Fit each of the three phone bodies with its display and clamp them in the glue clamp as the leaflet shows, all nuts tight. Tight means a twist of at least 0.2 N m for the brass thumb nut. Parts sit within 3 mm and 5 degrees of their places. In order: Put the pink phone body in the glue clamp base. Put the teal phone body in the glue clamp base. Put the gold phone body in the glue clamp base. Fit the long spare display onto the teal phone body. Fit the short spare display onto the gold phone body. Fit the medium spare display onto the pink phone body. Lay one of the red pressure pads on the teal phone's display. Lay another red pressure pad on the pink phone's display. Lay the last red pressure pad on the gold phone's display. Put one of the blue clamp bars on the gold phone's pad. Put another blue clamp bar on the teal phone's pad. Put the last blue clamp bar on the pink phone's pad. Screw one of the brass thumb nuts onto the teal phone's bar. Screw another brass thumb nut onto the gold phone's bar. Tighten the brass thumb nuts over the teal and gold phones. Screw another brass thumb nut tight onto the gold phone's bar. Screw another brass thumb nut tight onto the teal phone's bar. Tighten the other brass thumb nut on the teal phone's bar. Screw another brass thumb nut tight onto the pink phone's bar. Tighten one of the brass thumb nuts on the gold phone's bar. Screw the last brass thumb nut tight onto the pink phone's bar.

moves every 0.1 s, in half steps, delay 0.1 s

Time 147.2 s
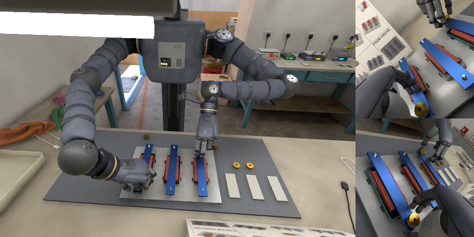C537 R472617322500600500589500546040t515520625i524575626m506574625r490540566l479539560e425559379 L524616359499600497514504599046t510487625i523426625m506426625r490460566l478461559e608569401

R506500502 L505500496t502491499
R517500504501500498500 L513498491t503491499
R521500511502500497500 L515498484t503490499
R516500520503500495500 L512500474t502489499
R511498524e470502507 L501500472t503489499
R514498523t501505499 L492500476t504489499
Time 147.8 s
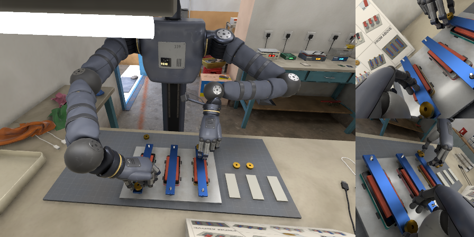C537 R475616324502600501589498546044t514515625i524575626m506574625r490540566l479539560e423560380 L526616356500600497514503599043t511484624i523426625m506426625r490460566l478461559e609568402

R521498516t502508499 L483498482t506492499e485498483
R527500510t501510499 L476498489t506496500e481496478
R521500511t499511499 L477500499t503502501e479504482
R506500516t495511499 L479500508t500506501
R485500509t494508499 L483500515t499506501
